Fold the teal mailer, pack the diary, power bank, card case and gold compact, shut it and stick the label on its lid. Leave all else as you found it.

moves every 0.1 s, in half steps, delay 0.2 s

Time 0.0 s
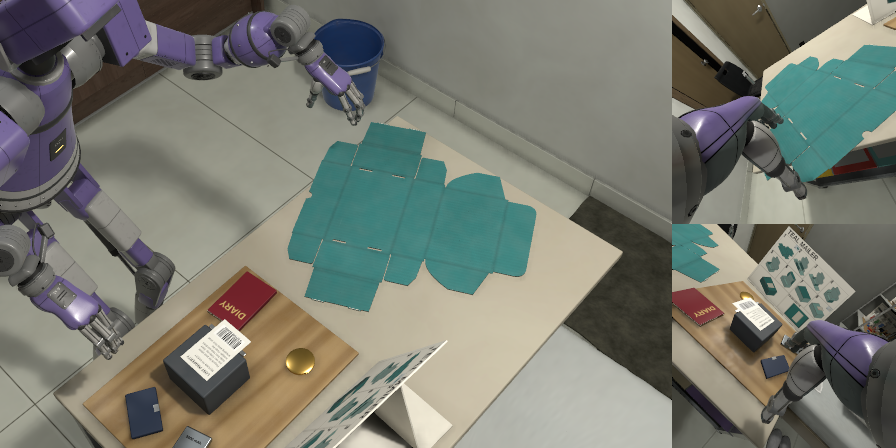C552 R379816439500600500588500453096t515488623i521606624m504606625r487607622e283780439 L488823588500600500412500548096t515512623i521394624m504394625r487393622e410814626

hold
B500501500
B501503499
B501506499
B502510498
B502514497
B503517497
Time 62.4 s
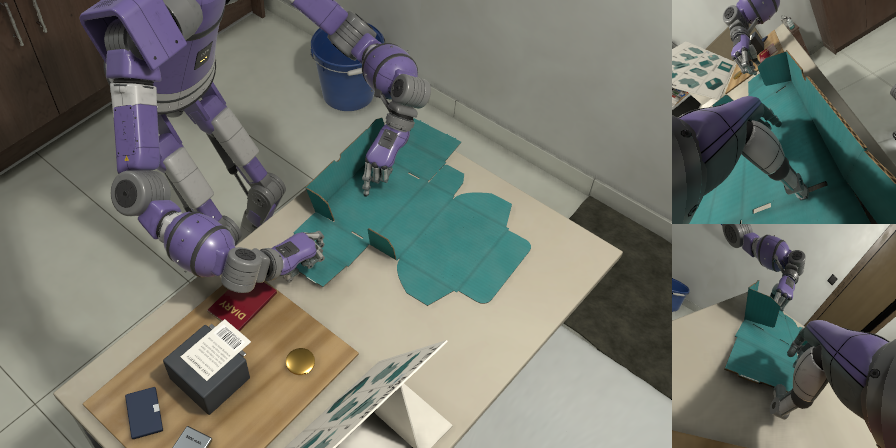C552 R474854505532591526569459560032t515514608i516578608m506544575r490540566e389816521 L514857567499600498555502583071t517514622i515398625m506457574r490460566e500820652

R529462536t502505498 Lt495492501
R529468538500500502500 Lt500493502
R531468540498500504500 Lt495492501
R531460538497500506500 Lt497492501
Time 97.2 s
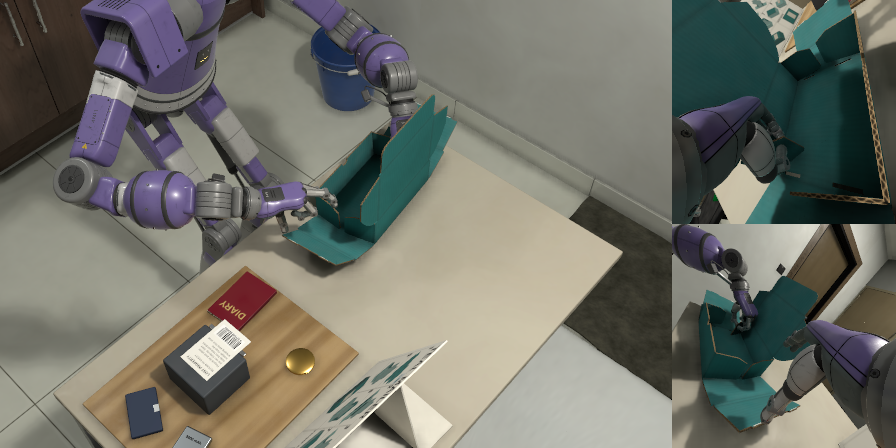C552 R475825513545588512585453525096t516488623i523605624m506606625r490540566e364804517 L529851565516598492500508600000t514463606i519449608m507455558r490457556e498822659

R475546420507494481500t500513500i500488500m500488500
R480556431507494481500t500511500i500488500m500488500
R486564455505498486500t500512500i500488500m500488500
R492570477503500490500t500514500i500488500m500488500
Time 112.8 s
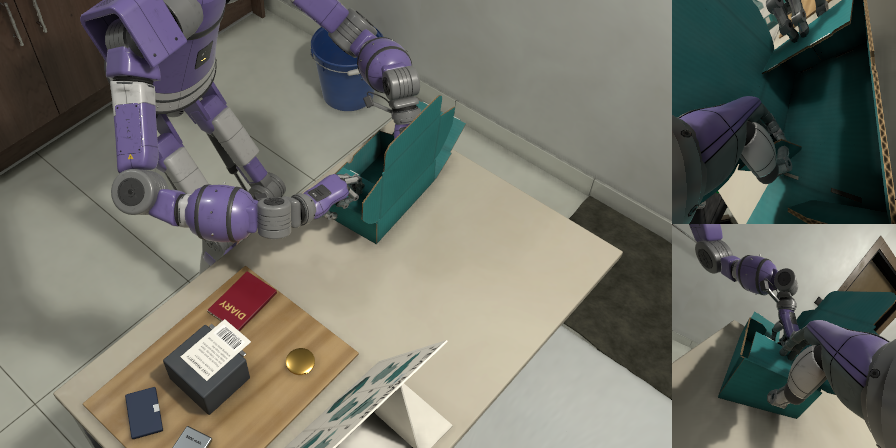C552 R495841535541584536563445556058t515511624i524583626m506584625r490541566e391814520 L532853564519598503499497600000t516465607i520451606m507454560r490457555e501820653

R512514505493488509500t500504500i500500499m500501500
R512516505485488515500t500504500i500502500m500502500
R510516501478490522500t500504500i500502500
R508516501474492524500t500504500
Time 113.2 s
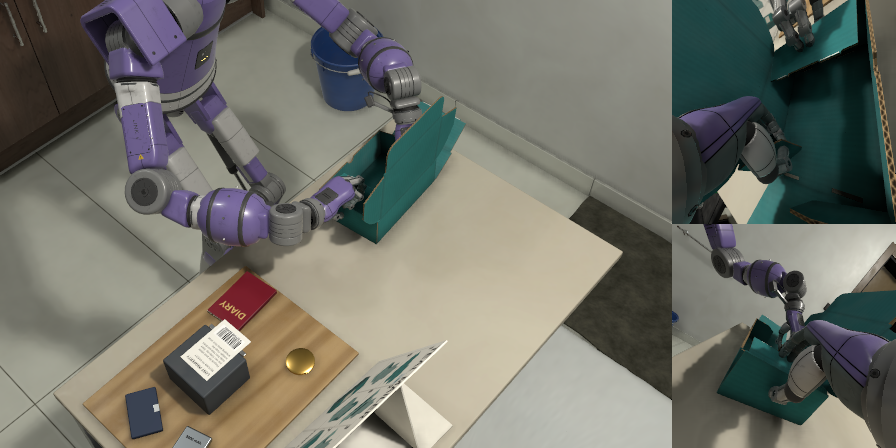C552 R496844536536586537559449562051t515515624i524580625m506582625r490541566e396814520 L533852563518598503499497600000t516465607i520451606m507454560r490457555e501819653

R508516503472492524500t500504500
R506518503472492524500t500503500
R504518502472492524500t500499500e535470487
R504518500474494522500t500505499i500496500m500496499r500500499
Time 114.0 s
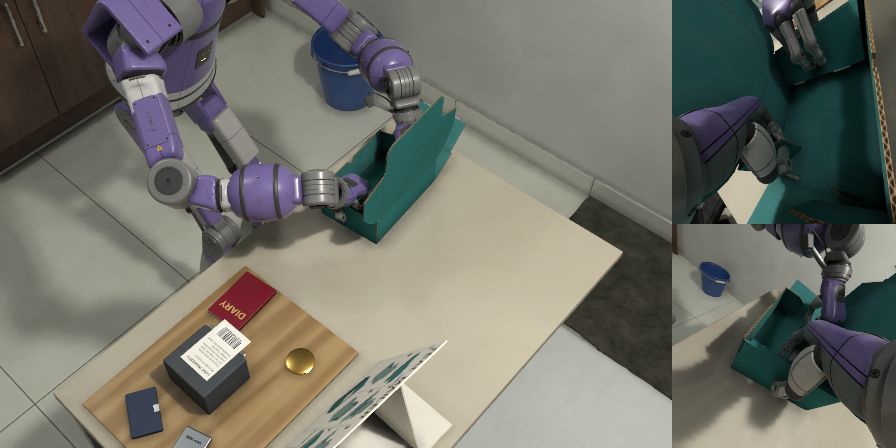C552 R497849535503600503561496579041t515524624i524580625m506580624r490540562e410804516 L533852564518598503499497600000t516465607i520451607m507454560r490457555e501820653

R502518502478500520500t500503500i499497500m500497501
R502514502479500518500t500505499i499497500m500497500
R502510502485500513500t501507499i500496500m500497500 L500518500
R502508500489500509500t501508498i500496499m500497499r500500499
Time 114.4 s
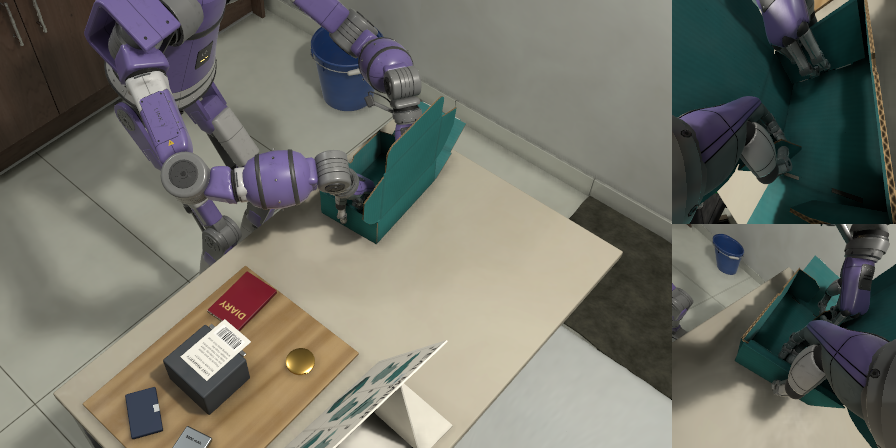C552 R497852535490598484559519578037t515525624i523577625m506577625r490541562e417801517 L533852563518598503499497600000t516465607i520451607m507454560r490457555e501820653

R502506498495500506500t501509498i500496499m500496499
Rt501510498i500496500m500496500
R500504498500500500500t500510498i500496500m500496500r500501499
R500504498t500511497i500495499m500496499
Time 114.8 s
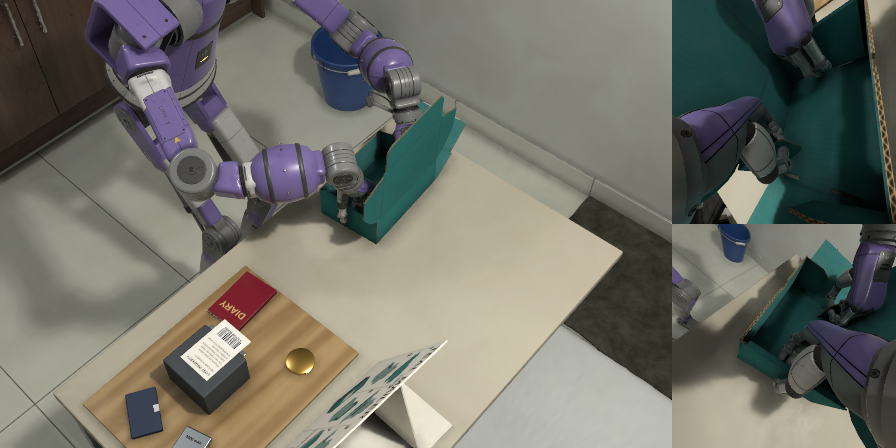C552 R497853535483596477558528577030t516528623i523573625m506573624r490541562e421799518 L533852563518598503499497600000t516465607i520451607m507454560r490457555e501820653

R500504498502500500500t501513497i499494499m500495499r500501499
R500506496t501514496i499494499m500494498r500500499
R498506496502500498500t501514496i499493499r500500499
R498506496502500498500t501515496i500493499m500493498r500500499
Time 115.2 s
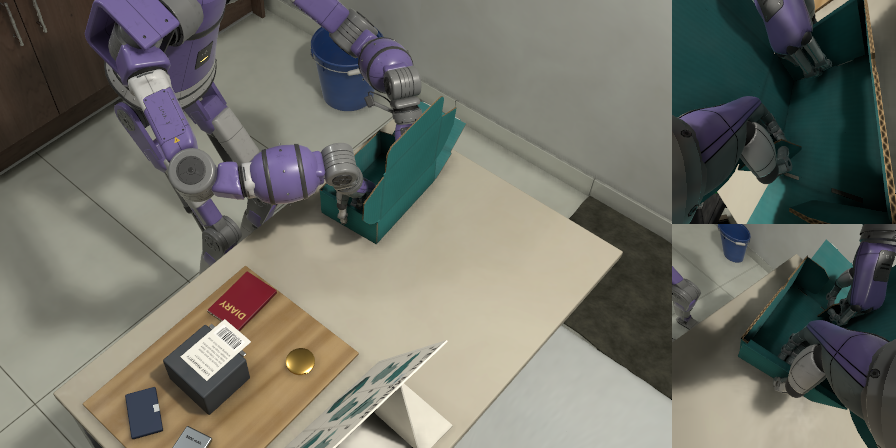C552 R496853535484596478558527577026t515530623i523571625m506572624r490542561e420799518 L533852563518598503499497600000t516465607i520451607m507454560r490457555e501820653

Rt501516495i500492499r500500499
Rt502518495m500492498
Rt502519494i499491498m500491498r500500498
Rt502520493i499490497m500490497
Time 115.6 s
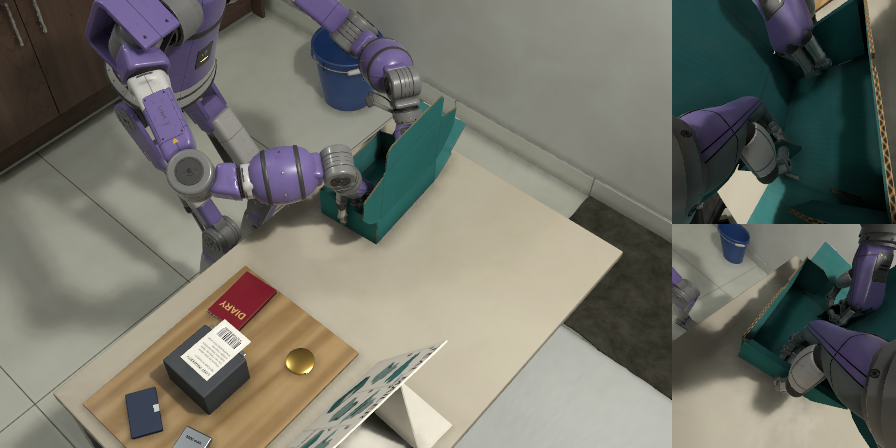C552 R496853534485597478558526577025t515531623i524571625m506571624r490542560e419800517 L533852563518598503499497600000t516465607i520451607m507454560r490457555e501820653

Rt502522493i499489498
Rt502523492m499490497
R500506496502500500500t502524491i499490498m499490497r500499499
R498504496511500493500t503524490i499490497
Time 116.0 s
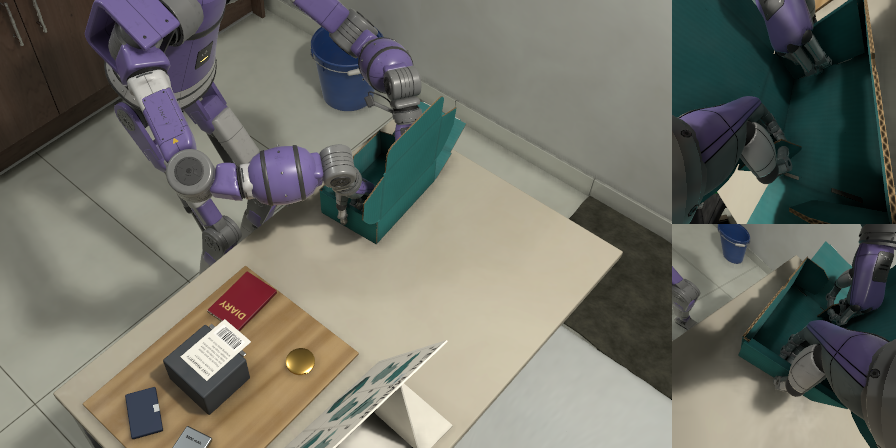C552 R496853534485596478558526577022t515532623i524568625m506569624r490543558e419800517 L533852563518598503499497600000t516465607i520451607m507454560r490457555e501820653

R498502496521502484500t503525490r500499499
R496500494527502482500t503527489r500499499
R493500493528502480500t504530487r500499499
R495502490526504480500t504533485m500498499r500499499
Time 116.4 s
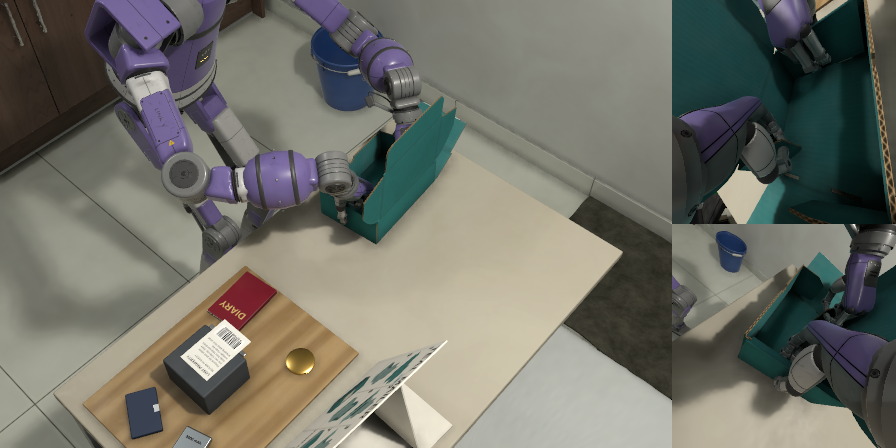C552 R496853535491599487558516580017t515531624i523563624m505563622r489545559e417801517 L533853563518598503499497600000t516465607i520451607m507454560r490457555e501820653

R495504490525504482500t504531487i500499500m500497499r500499499 L500518500502500504500
R495506490523506484500r500499499
R495506488519506488500i499496499r500498499
R495508488513506493500r500498499
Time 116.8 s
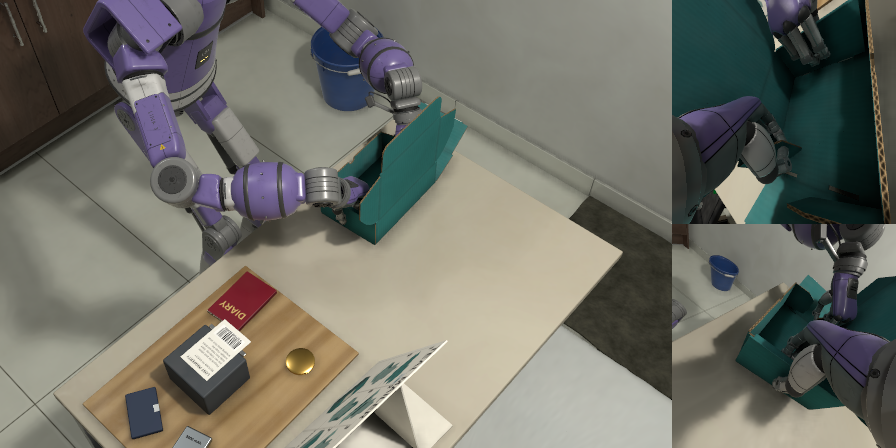C552 R496852535502600501558498582016t515528624i523560623m505559621r489548562e411803516 L533853563518598504500496600000t515465607i520451606m507454560r490457556e501819653

R497510490512506495500
hold
hold
R500512496497508506500t502526491
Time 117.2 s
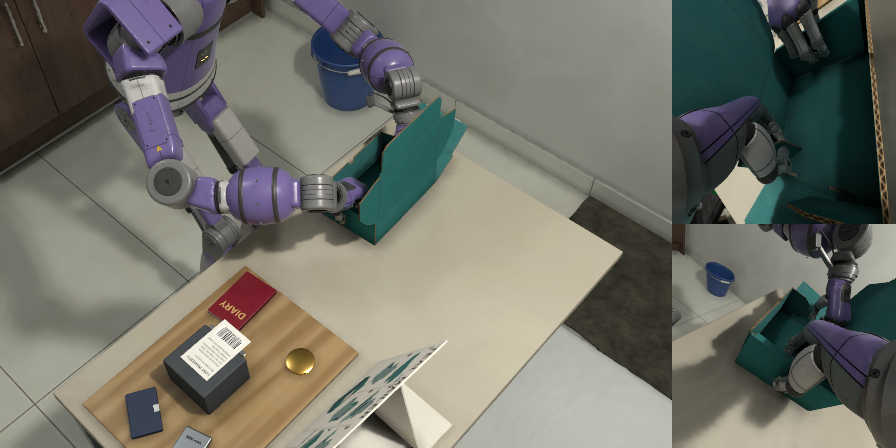C552 R496851535506600505558493581015t515528624i522559623m505558621r489549563e409805516 L533853563518598504500496600000t515465607i520451606m507454560r490457556e501819652

R504514500487508515500t501510498i500499500r500499499
R506516502484508519500t500499500i500501500m500501500r500501500
R508516503480506520500t500498500m500501500r500501501e532484501
R506516505476504520500e537482505
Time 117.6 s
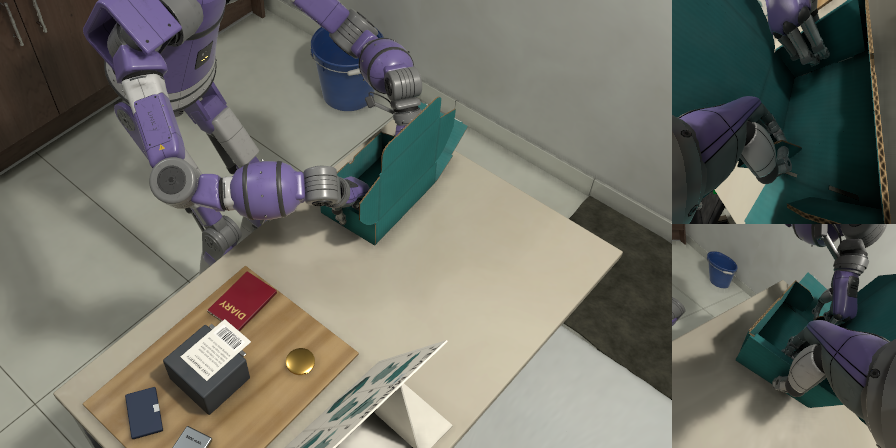C552 R496852534497600494560507579017t515528624i522561623m505560621r489548562e413803516 L533853563518598504500496600000t515465607i520451607m507454560r490457556e501819652

R506514505476504520500e541484509
R506512503476502522500t500501500i500501500
R504514504476500520500t501509499i501505502m501505504r501491503
R504512502483500513500t502522495i500499501m500499502r501492502
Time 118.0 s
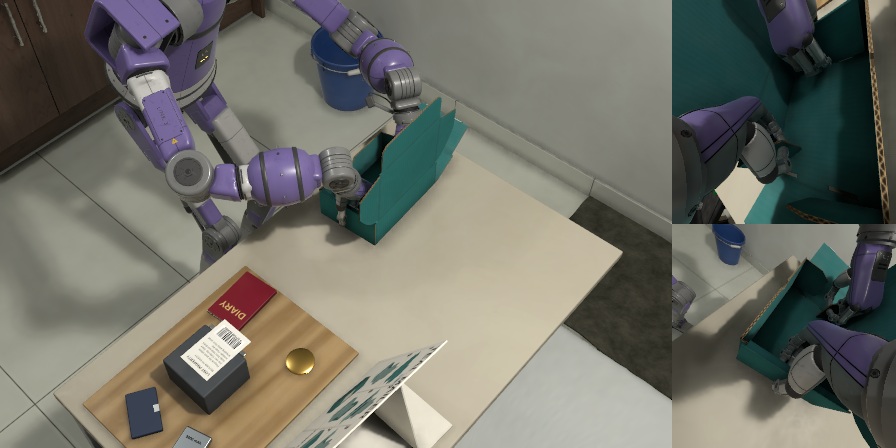C552 R496854535484596479560527576022t515524625i522561623m506561621r489549563e419800517 L533853563518598504500496600000t515465607i520451607m507454560r490457556e501819653

R504512502t503535489i499491498m500490498r501496499
R504512504496500504500t502535487i498485495m499484493r500500497
R504510504t502530488i499487496m500487494r500500497
R506506505504498498500m500490495r500500497
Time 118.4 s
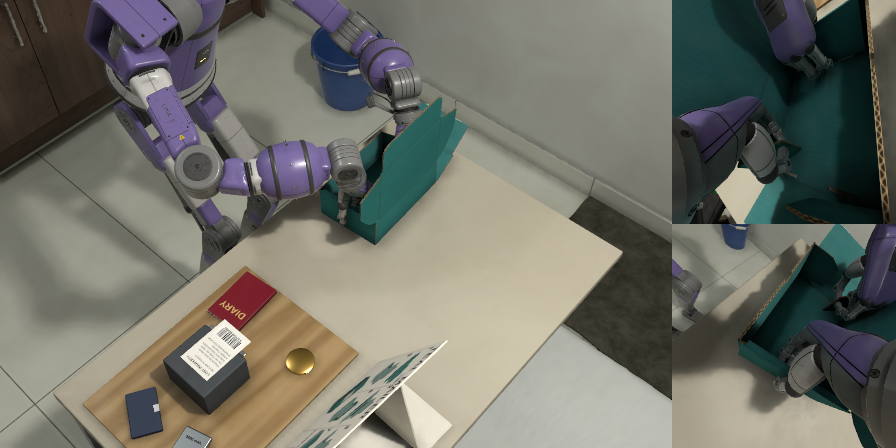C552 R496855534477593470558537572015t516533622i522562624m506563624r490542563e423798519 L533853563518598504499497600000t515465607i520451607m507454560r490457556e501819653

R504504502513498489500t502525490
R500502500519500486500m500496499r500500497
R498500498521500484500t502526489r500501497
R498498494521500484500m500498500r500501498
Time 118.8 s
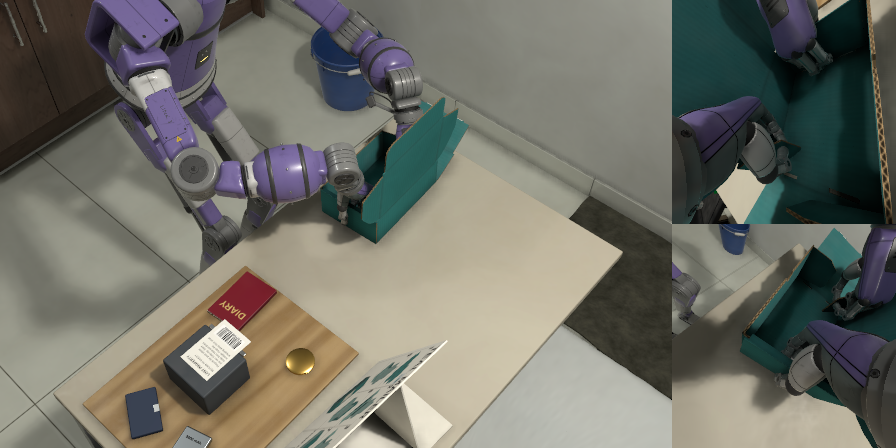C552 R496855534483596477559529575006t516535623i522556622m506556621r490543561e420800518 L533853563518598503499497600000t515465607i520451607m507454560r490457556e501819653

R495496492523502482500t503528488i500498500r500500498
R495494490524504480500t503528487i500498499r500499499 L496516500
R497492490524504478500r500499499
R497492490526504478500m499500500
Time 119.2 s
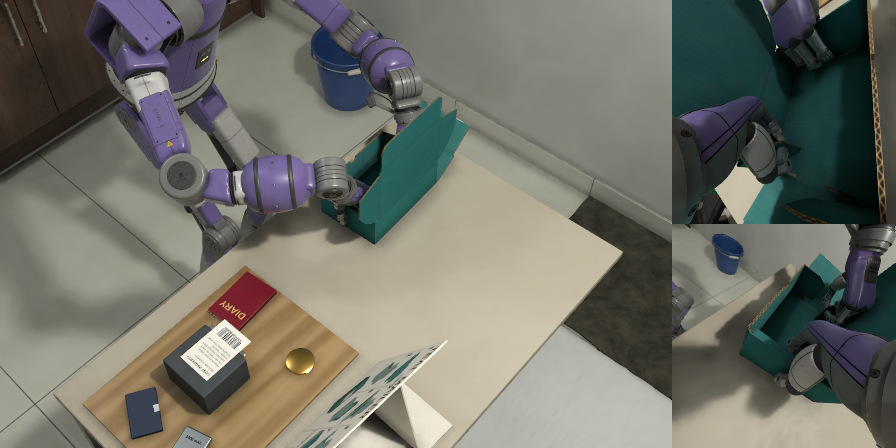C552 R495854534493599491560512579005t516535623i523555622m506555621r489548562e414802516 L533853563518598504500496600000t515465607i520451607m507454560r490457556e501819653

R497490490526504480500t503528487i499499500m499498498
R501490492519504484500t503528488i499498500
Rm500499499
R504492496509506491500t503530487i500498499
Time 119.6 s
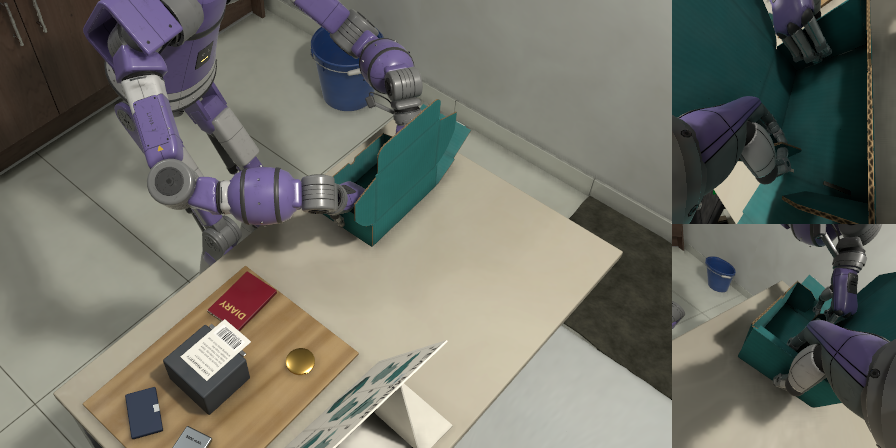C552 R495854533502600503560497580007t516532624i522554622m505553620r488551564e409804516 L533853563518598504500496600000t514465607i520452607m507454560r490457556e501819652

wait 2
Ri500499500
Rt503529488i500501500m500501501
Rt503528489
R503490494509508491500t502527489
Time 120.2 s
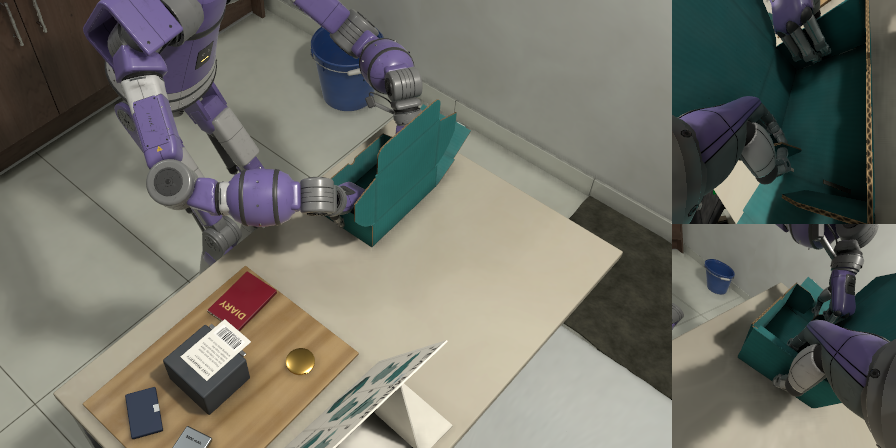C552 R495854533502600503560496580007t516531624i522553621m505553620r488552564e409804516 L533853563518598504500496600000t514465607i520452607m507454560r490457556e501819652

R501486490509510489500m500501500
R499484488509510489500
R499486486509510491500
R501496488t503530488i500499500m500499500
R501504492507508491500t503531488
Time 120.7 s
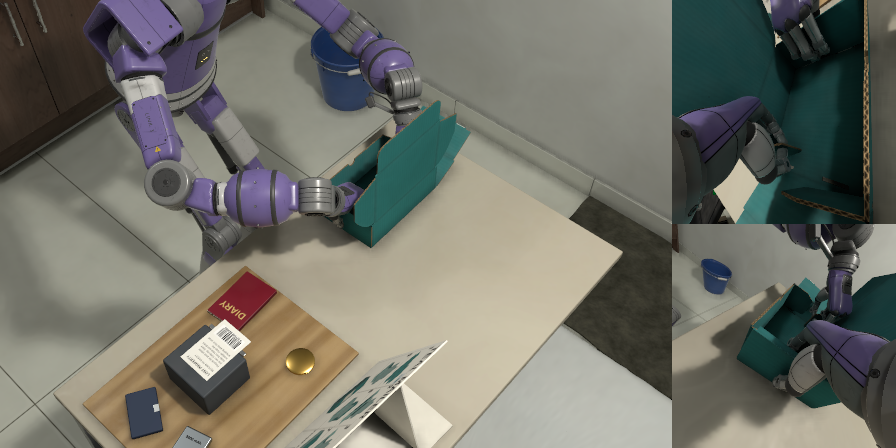C552 R494853532503600504562495579009t516530624i522554621m505554620r488552565e408804516 L532853563518598504500496600000t514465607i520452607m507454560r490457556e501819652

R504508496503508494500t503531488i500499500
R504512498498508498500
R506516500494506502500t503530488
R504518500495504506500t503529488
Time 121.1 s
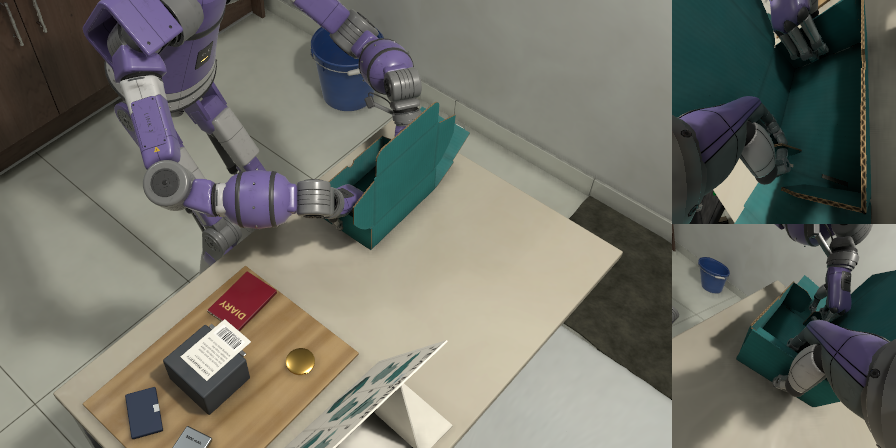C552 R494854532502600502563498577008t515531624i522553621m505553620r488551564e408804516 L532853563518598504501495600000t513466607i520452607m507454561r490456556e501819652

R504516500498504502500t502528489m500501500
Rt502528489 Lt507480487
Rt502529488m500499500
hold
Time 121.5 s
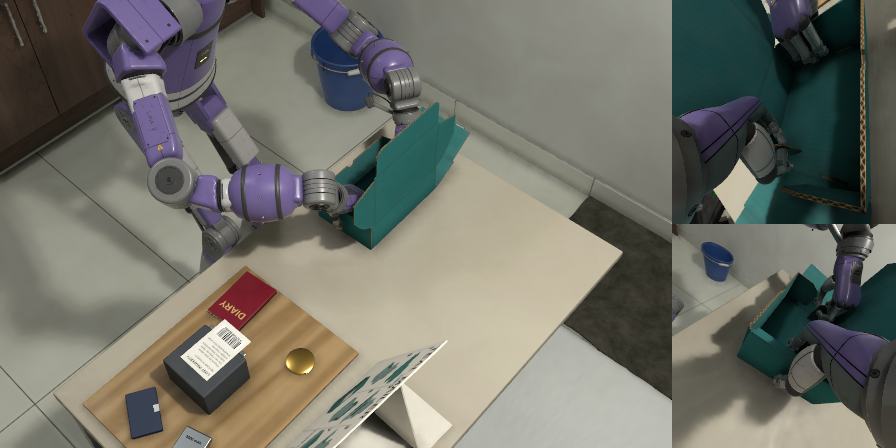C552 R494854531497600494564507577006t516532623i522553621m505554620r489548562e410803516 L532853563518598504501495600000t513466607i520452607m507454561r490456556e501819652

R504514500508504497500t502527489m501500500
R502514500513504491500t501524492i500502501m500502501
R502512498521504486500t501521493i500503501m500504501
R500512496525504484500t501520493i501504501m500504501
R498512494523504482500t501520494i501503501m500503501
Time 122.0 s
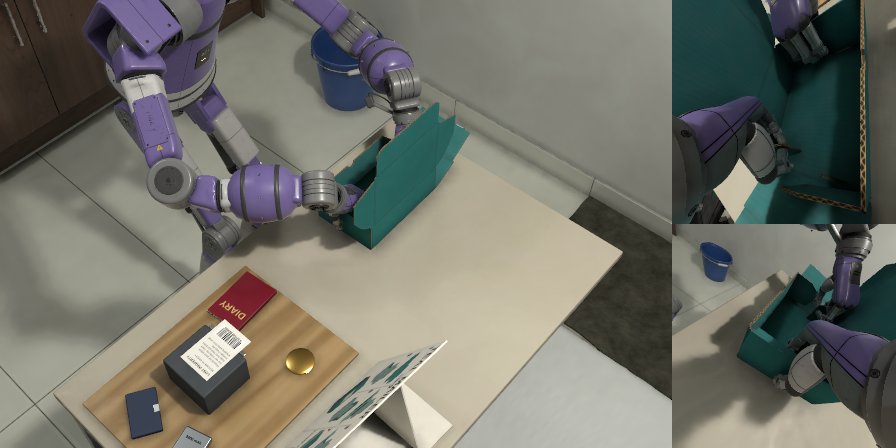C552 R494854531499600496564504577007t516531624i522553622m506554621r489549563e409804516 L532853563518598504501496600000t514466607i520452607m507454561r490456556e501819652

R500514494511504493500t501520494i500503501m500502501e484506499
R502516496498504502500
R502516496493506509500t501520494i500501500
R502516498493506511500t501519495m500501500
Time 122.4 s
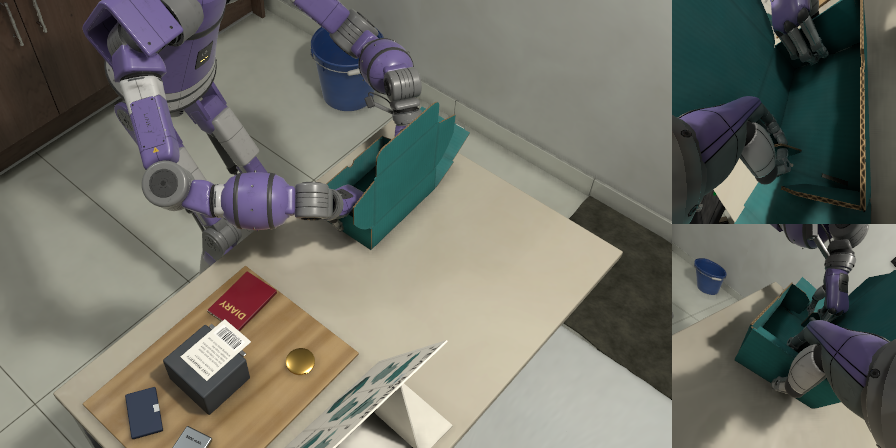C552 R495854532505600504563493577016t516527624i523558623m506558622r488551563e407805516 L532853563519598504501495600000t514466607i520452607m507454561r490456556e501819652

R504516500491504511500i500501500
R504516502491504509500
R504512504496502504500t500516496
R504508504t500515496r500499499
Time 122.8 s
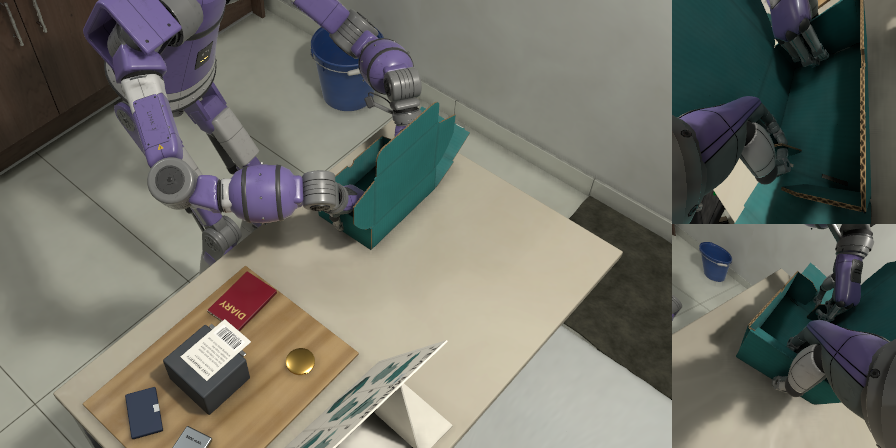C552 R495856531495600492564510576013t517531624i522559623m506559622r489547561e411802515 L532853563518598504501495600000t514466607i520452607m507454561r490456556e501819652

R504508504504502500500r500499499
hold
Rr500498499
hold
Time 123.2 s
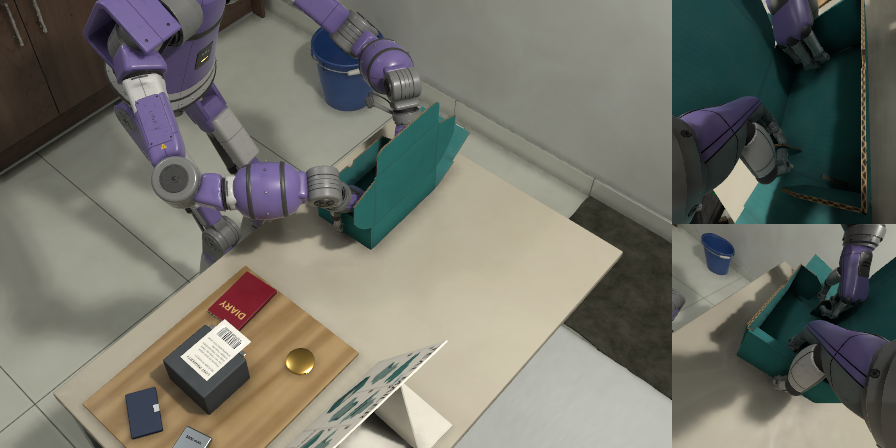C552 R495856531493599490565512575014t516531624i522559623m506559622r489547560e412802516 L532853563518598504500496600000t514466607i520452607m507454561r490456555e501819652

hold
hold
hold
hold
hold
hold
hold
hold
hold
hold
hold
hold
Lt508479487i503511491
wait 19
R502494496507500493500t500515495
R501480492511500491500t500510497i501502501m500503501
R501456488t499502499i501506501m501506502r501496502
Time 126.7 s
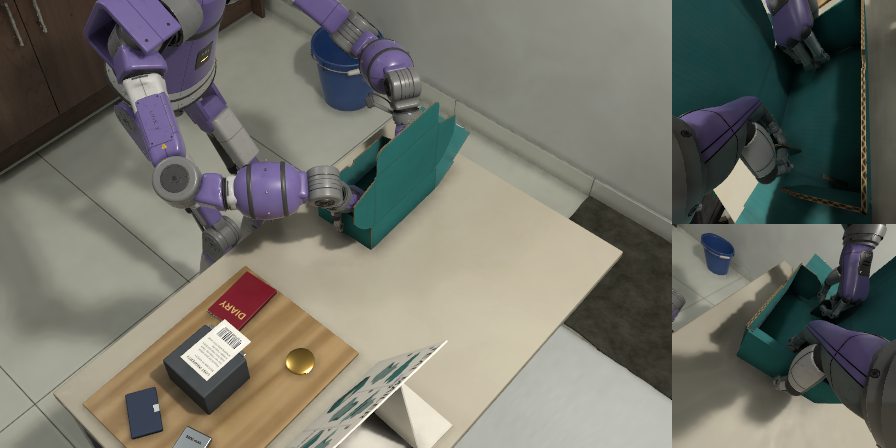C552 R495856531493599491564512576014t516530624i522559623m506559622r489546560e412802516 L532853563518598504500496600000t514466608i520452607m507454561r490456555e501819652

R499434488t499501500i501504502m501502503r501493505
R497426490502502498500t499503500i501499502m500499502
R497428492500502498500t499506499i500498501m500497501
R499444492498504500500i500495500m500495500 Lt509478485i502510493
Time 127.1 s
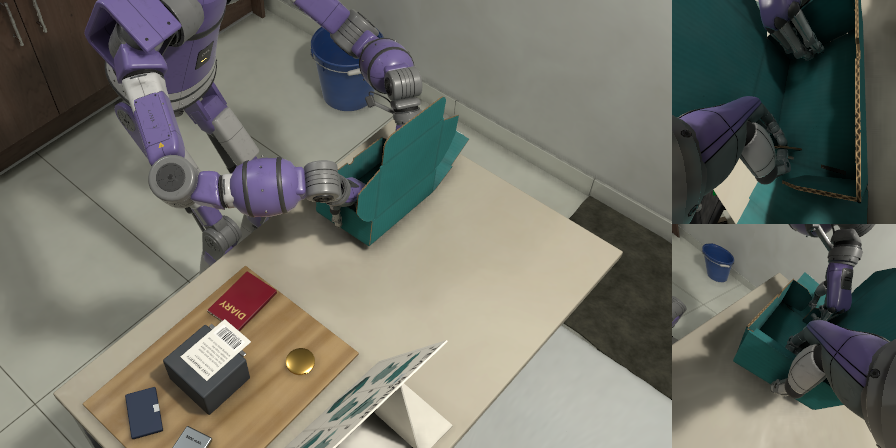C552 R495845531494600493563509577028t515520626i524564626m506563625r489545566e412798513 L532852563518598504501496600000t513466608i520452606m507455562r490456556e501819652

R499462492i500494500m500495500
R499478492502504498500i500494500m500495500
Rt499513499i500494500m500495500
Ri500493500m500495500
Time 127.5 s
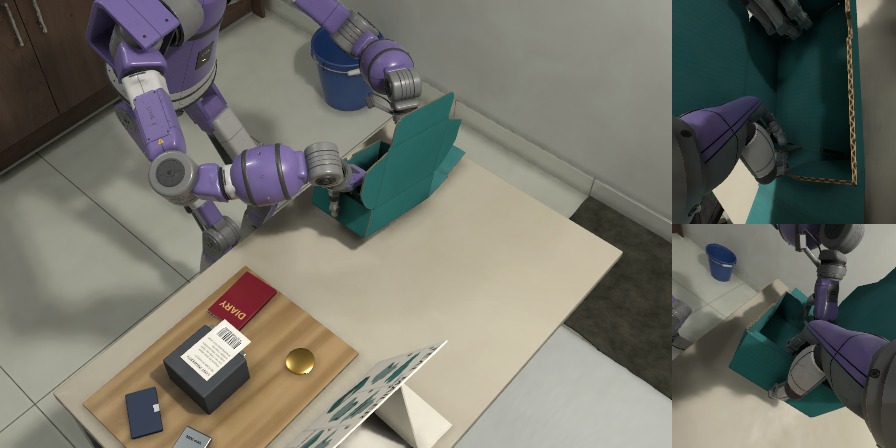C552 R494837530491599490563513577027t515515626i524557626m506557625r489545567e413795512 L532853563518598504501496600000t512467609i520452606m506455563r490456556e501819652

R500498494t500515498i500498499m500499499 Lt511477484r500501500
R500508494t500523496i499496498m500497498r501496498
R498518494t502534492i498493496m499493496r501497497
R500524496t503544486i497489494m499488493r501499496
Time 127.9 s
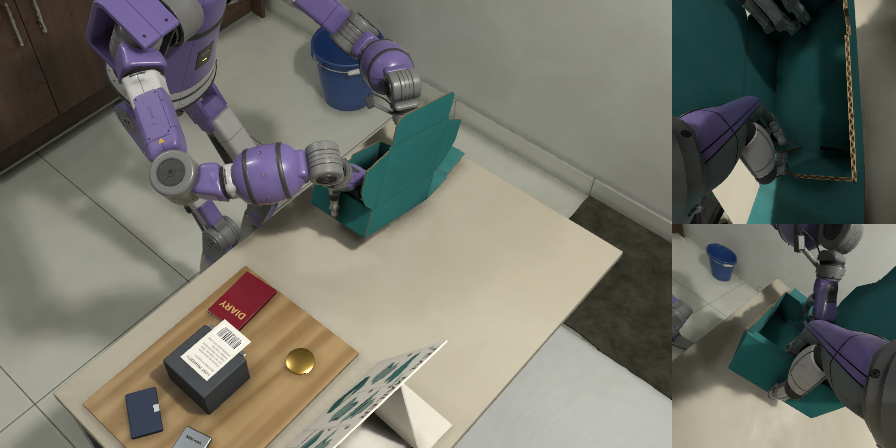C552 R494838530491599490563513577022t515515626i523551625m506553624r489545567e413795512 L532853563518598504501496600000t512467609i520452606m506455563r490456556e501819652

R502526498t503544485i497490495r500499496 Lt512477483i502509494
R504514502i499495497r500498496
Rm499499500r500498497
Rr501498497
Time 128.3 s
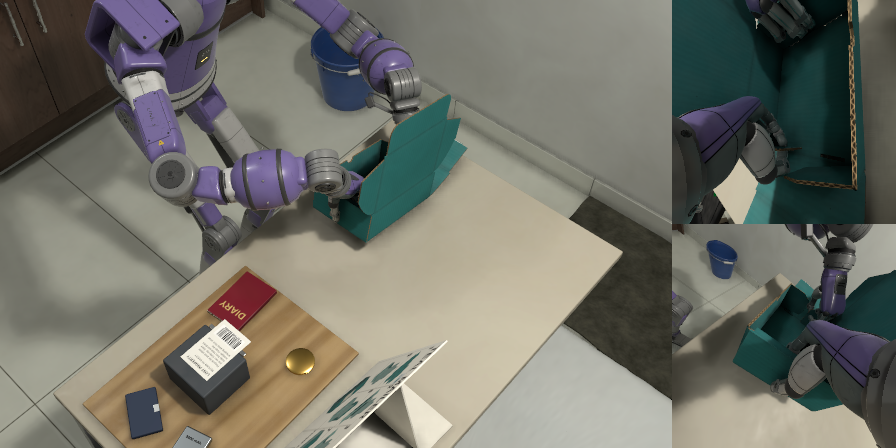C552 R494843529491599490563514576005t515524625i521543621m506543619r489548565e413797513 L532852563519598504501496600000t513466608i520452606m506455563r490456556e501819652

Rm499498499 Li502509495
Rt503535487i498494497m500496498
R502500500m500496497r500497497
R502502500i497494497
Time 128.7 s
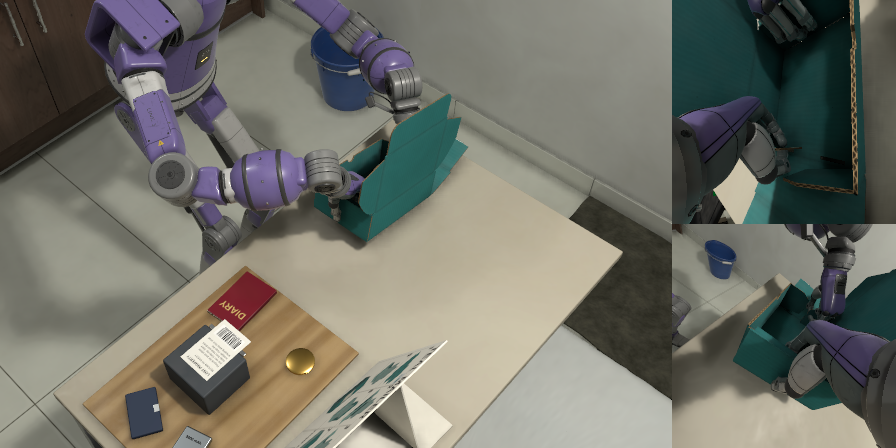C552 R494843529491599490564513576005t516525625i523544621m505544620r489549563e412797513 L532852563518598504501496600000t513466608i520452606m506455562r490456555e501819652

R502510498
R502520496503502494500
R500528496505502494500i499493496m500496498e486508501
R500530496
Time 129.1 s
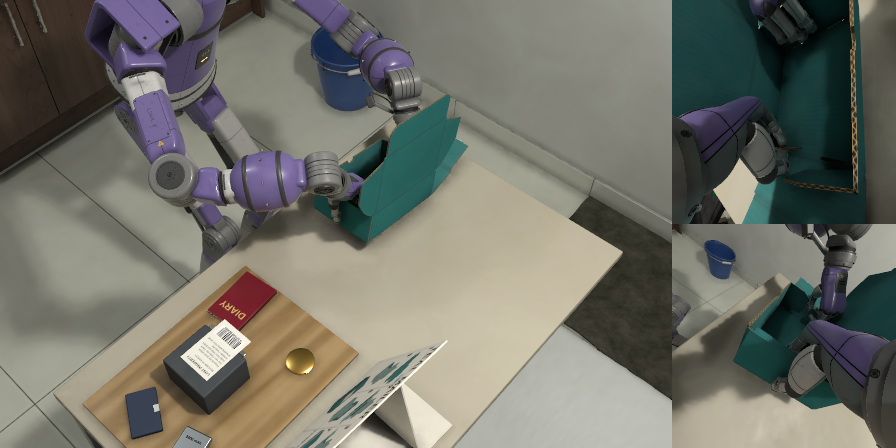C552 R494845529492599491564512576004t516526625i521545621m505545620r489549562e412798513 L532852563518598504501496600000t514466608i520452606m507455562r490456556e501819652

R500530496504504496500
R498532496504504496500
R498530494t503533487
R496532494504500498500t502525493i496494497m499496498
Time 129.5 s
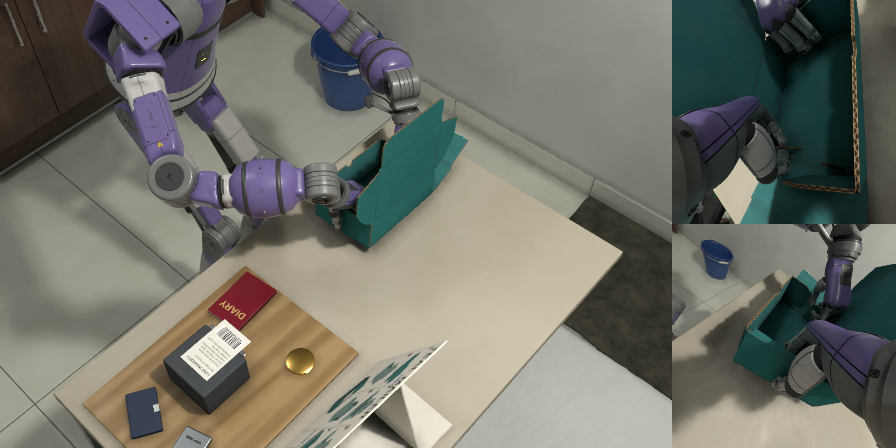C552 R494850529494600493565509576004t516526625i524545621m507545620r489547562e411799514 L532852562519598504501496600000t514466608i520452606m507454562r490456555e501819652

R496522494t501508498i498498499m499498499 Lt506479487i503512490
R496514496t500499500i501500500m500499500r500501500
Rt500498500i501501500m500501500 Lt506479486
Rt500498500
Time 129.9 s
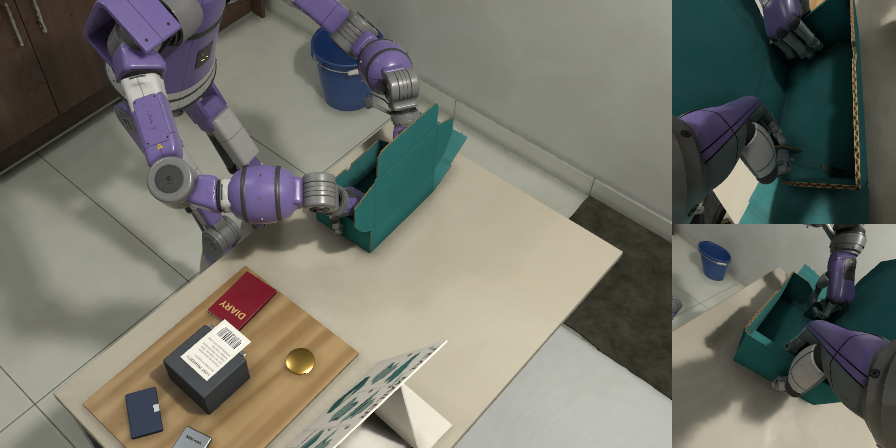C552 R494853528496600495565506576005t516526625i524546622m507546621r489547561e410801515 L532852562520598504502495600000t513466608i520453607m507454562r490456556e501819652

R496506496t500498499i500502499m500502499
Rt500496500i502510501m501510501r500499500
Rt500494500i501521502m501519503r501495502
Rt500491500i500523503m501521504r501493504
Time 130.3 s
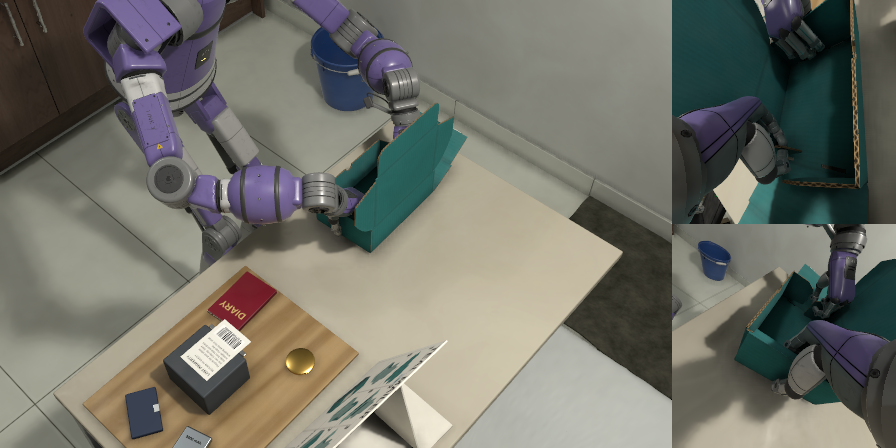C552 R494854528496600495565506576010t516524624i525548622m507549620r489548561e410801515 L532852562520598504502495600000t513466608i520453606m507454562r490456556e501819652

Rt499488500i498521502m499521503r501492504
Rt499485500i499519501m498520501r501494502
Rt500490500i498513501m498514501r501495501
Rt500496500i499507500r501495502
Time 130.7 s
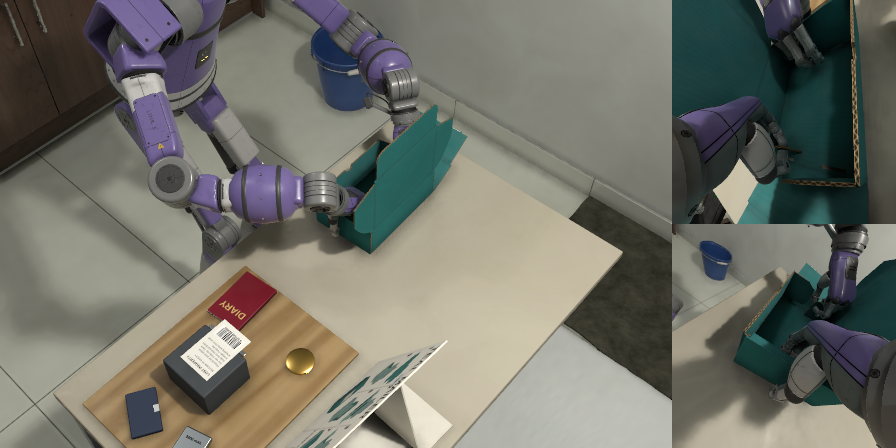C552 R495854529496600494564507576055t515509625i525579625m507579625r489543565e411801515 L532852562520598504502495600000t513467609i520453606m507454562r490456556e501819652

Rt500501500i499502500r501495502
Rt500502500m500501500r501494503
hold
R491500491502504498500r501495502
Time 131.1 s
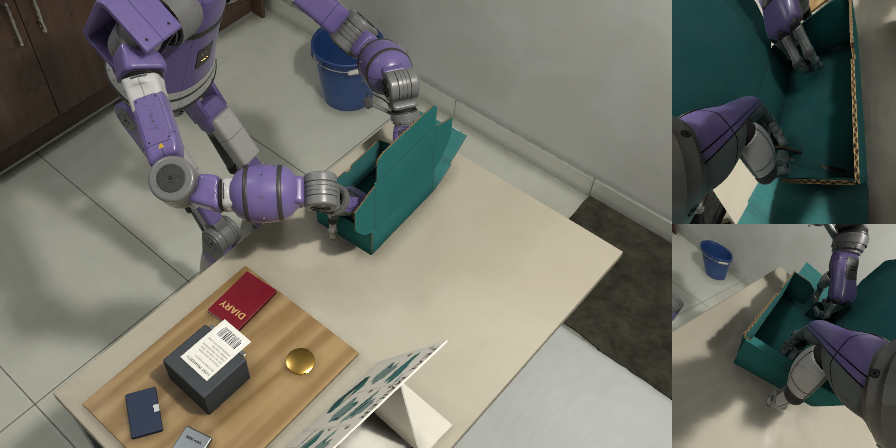C552 R495853529496600494564508576065t515506624i524586626m506586626r490540567e411801515 L532852562520598504502495600000t513467609i520454606m507454562r490456556e501819652

R487464487508510495500
R480428482511516491500
R481424486511524489500r501496500
R486438497509532491500r500501499
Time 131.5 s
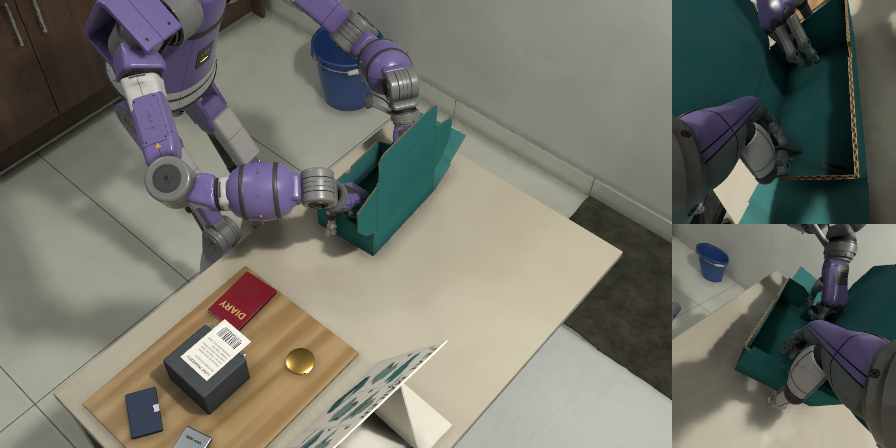C552 R494848528497600496567505574065t515507624i524586626m506587626r490537570e409800514 L532852563520598504502495600000t513467609i520453606m507454562r490456556e501819652

R488460503505536494500r500503499
R488472505504540496500r499503499
R489486507502538498500r499503498
R491496509502538498500e465494493
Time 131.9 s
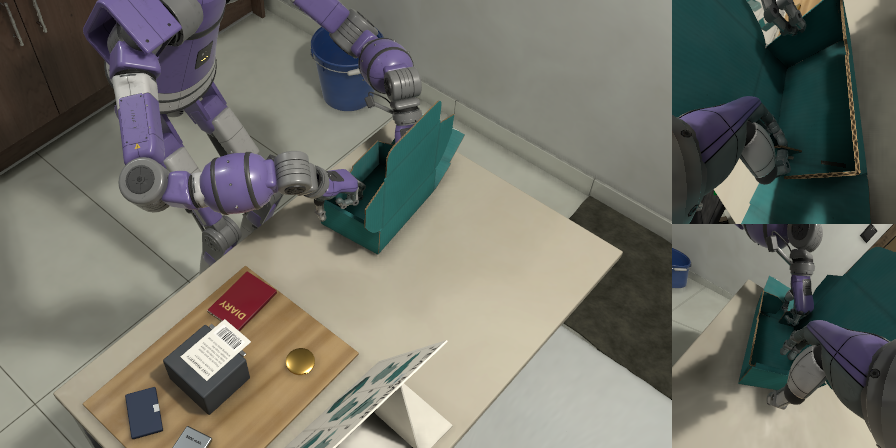C552 R490835527503600501585496552065t515507624i524586626m506587626r491538568e396797509 L532852563518598504500496600000t513467608i520453605m507454561r490456555e501819652

R491502509500538498500
R491502507500538498500
R491502509500540498500
R493500511500540498500
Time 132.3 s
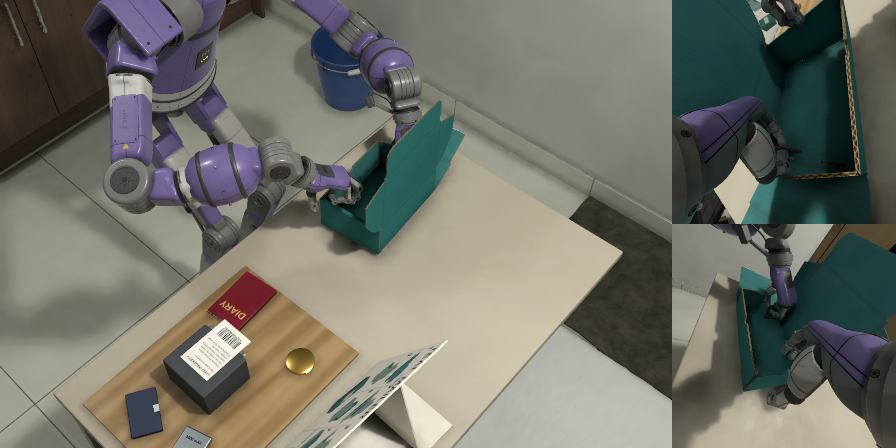C552 R488834529505600500595495530065t515507624i524586626m506587626r490540566e391796509 L532852563518598504500496600000t513467608i520453605m507454561r490456555e501819652

R491500509500538498500
R491502509500538498500
R491502509500538498500
R491502509500540498500
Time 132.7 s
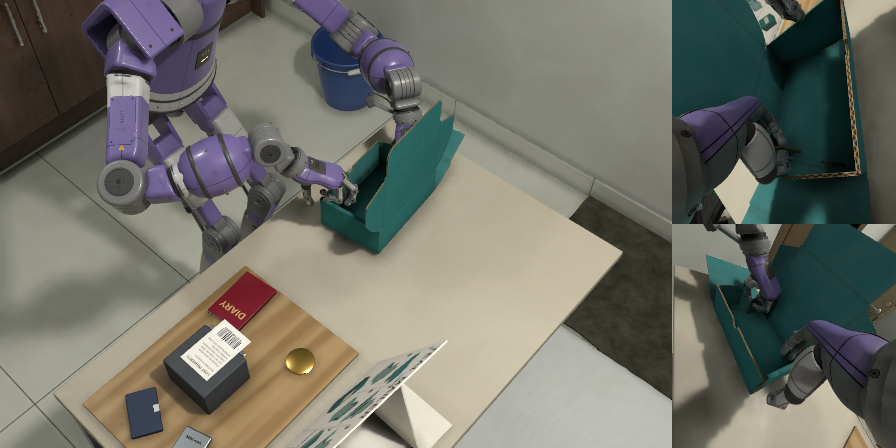C552 R485834531507600498600493497065t515507624i524586626m506587626r490540566e387799510 L532852563518598504500496600000t513467608i520453605m507454561r490456555e501819652

R491502511500540498500
R491502511500538498500
R491502511500538498500
R491502511500538498500
